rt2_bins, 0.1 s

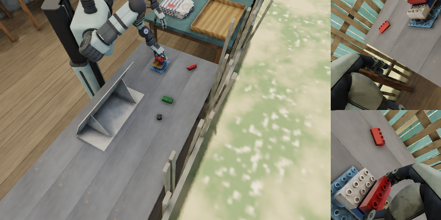R 410 -14 73, 0 0 -100, 86 -51 0, 58, tips 13 6 105, 20 78 107, 5 76 105, -8 36 47. L 418 260 126, 0 0 -100, -71 71 0, 78, tips 13 6 104, 20 -84 106, 5 -85 105, -8 -34 55. Base. Camera 394 -957 945, 3 52 -86, 100 -5 1

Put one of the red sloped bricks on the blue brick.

0 128 128 127 128 128 128 119 128 128 128 128 128 128 128 128 128 128 128 128 128 128 128 128 128 128 5 128 128 128 128 128 128 128 128 128 128 128 128 128 128 128
